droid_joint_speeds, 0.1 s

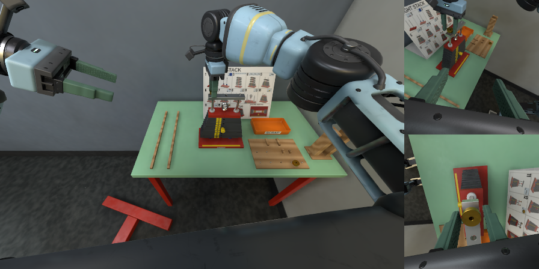R joints 124 6 -97 40 102 -94 123, 652 -111 296, 0 0 -100, 100 2 0, 37. L joints 83 42 -21 108 -76 88 -20, 482 167 432, 17 -83 -54, -98 -20 -1, 74. Torso joints 439. Base. Head -7 49. Camera 173 -9 588, 66 -8 -75, -12 -99 0

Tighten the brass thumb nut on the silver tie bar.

[-0.01, 0.04, 0.07, 0.07, -0.07, -0.01, -2.03, 0.67, 0.00, 0.00, 0.00, 0.01, 0.00, 0.00, 0.01, 0.33, 0.000, 0.000, 0.000, 0.00, 0.00, 0.00]
